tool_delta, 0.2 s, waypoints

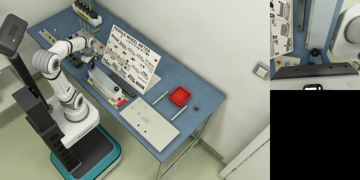R -282 1235 1029, 0 100 0, -50 0 -87, 37. Base. Camera 1356, 0 83 56, 100 0 0

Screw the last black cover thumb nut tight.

R499500501500500397500 B500500500
